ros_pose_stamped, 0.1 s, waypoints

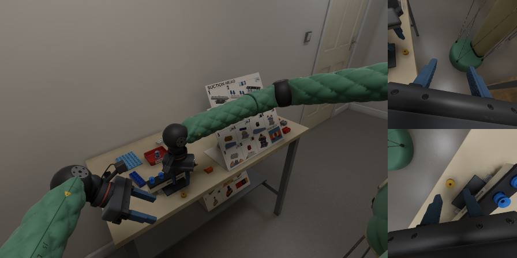R 677 212 84, 0 0 -100, 72 69 0, 42. L 559 389 189, -37 -67 -64, -87 49 0, 60. Base. Camera 183 506 660, 68 -52 -52, -63 -77 -6
right_pose: {position: {x: 0.6768, y: 0.2124, z: 0.0836}, orientation: {x: 0.393, y: 0.919, z: 0.001, w: 0.001}}
right_gripper: {position: 0.0424}
left_pose: {position: {x: 0.5592, y: 0.3887, z: 0.1887}, orientation: {x: 0.458, y: -0.782, z: 0.214, w: 0.365}}
left_gripper: {position: 0.0602}
base: {forward: 0.0000, left: 0.0000, turn_left: 0.000}

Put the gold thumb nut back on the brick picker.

right_pose: {position: {x: 0.6756, y: 0.2113, z: 0.0727}, orientation: {x: 0.360, y: 0.933, z: 0.001, w: 0.000}}
left_pose: {position: {x: 0.5585, y: 0.3879, z: 0.1887}, orientation: {x: 0.458, y: -0.782, z: 0.214, w: 0.365}}
